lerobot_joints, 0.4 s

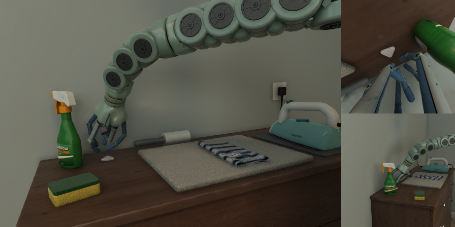R joints -27 32 -8 1 -22 17 36, 726 437 33, 57 15 -80, 78 21 59, 46, tips 0 42 113, 15 -5 191, 13 19 191, -13 18 191, -15 -5 192. Torso joints 185. Camera -73 522 241, 92 -38 -13, -39 -92 -4
{"j1.pos": -26.9, "j2.pos": 31.9, "j3.pos": -7.6, "j4.pos": 0.8, "j5.pos": -22.5, "j6.pos": 16.7, "j7.pos": 36.4, "grip.pos": 25, "thumb_x.pos": 0.0, "thumb_y.pos": 42.1, "thumb_z.pos": 113.2, "index_x.pos": 14.7, "index_y.pos": -4.8, "index_z.pos": 191.4, "middle_x.pos": 13.5, "middle_y.pos": 18.5, "middle_z.pos": 191.3, "ring_x.pos": -13.4, "ring_y.pos": 18.5, "ring_z.pos": 191.3, "little_x.pos": -14.9, "little_y.pos": -4.8, "little_z.pos": 191.6, "t1.pos": 185.0}

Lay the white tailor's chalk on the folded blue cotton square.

{"j1.pos": -27.1, "j2.pos": 32.4, "j3.pos": -7.4, "j4.pos": 0.6, "j5.pos": -22.9, "j6.pos": 16.6, "j7.pos": 36.7, "grip.pos": 25, "thumb_x.pos": 0.0, "thumb_y.pos": 40.4, "thumb_z.pos": 108.5, "index_x.pos": 15.3, "index_y.pos": -5.0, "index_z.pos": 191.9, "middle_x.pos": 13.4, "middle_y.pos": 18.8, "middle_z.pos": 191.7, "ring_x.pos": -13.4, "ring_y.pos": 18.8, "ring_z.pos": 191.7, "little_x.pos": -15.4, "little_y.pos": -5.0, "little_z.pos": 192.1, "t1.pos": 185.2}
